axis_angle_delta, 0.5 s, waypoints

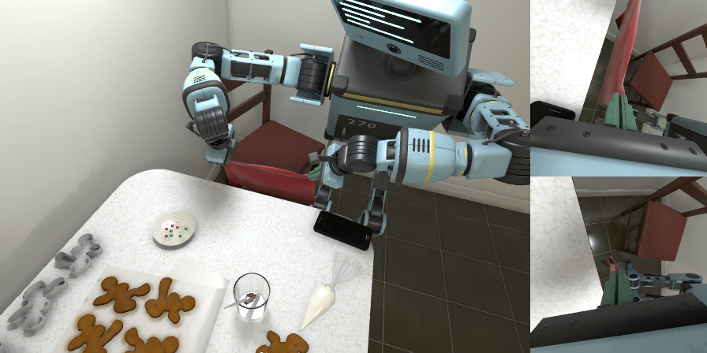R 390 -430 99, -41 -3 -91, -91 -6 41, 2. L 378 -161 101, -32 -50 -81, -91 -6 40, 2. Camera 1030 -128 722, -68 -19 -70, -30 95 4

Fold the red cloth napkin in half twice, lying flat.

right position: 9.8 0.8 -4.5; rotation: 0.05 -1.00 0.05 6.9; gripper: 0.3
left position: 9.8 0.9 -4.5; rotation: 0.12 -0.99 -0.02 6.3; gripper: 0.3
